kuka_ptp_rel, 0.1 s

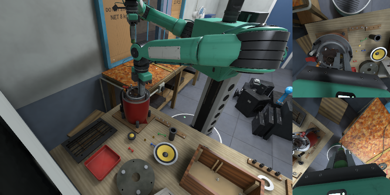R joints 115 57 -88 110 111 -106 -109, 499 -296 401, 0 0 -100, -26 -97 0, 29. L joints 106 18 -109 92 -75 77 75, 592 22 214, 0 0 -100, -9 100 0, 9. Torso joints 605. Base. Camera 837 516 602, -39 -69 -61, -88 46 4

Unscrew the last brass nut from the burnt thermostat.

R: GRIP(0.0)
L: PTP_REL {A1 -0.01, A2 -0.05, A3 0.00, A4 -0.07, A5 0.05, A6 0.04, A7 0.03}
L: GRIP(24.3)
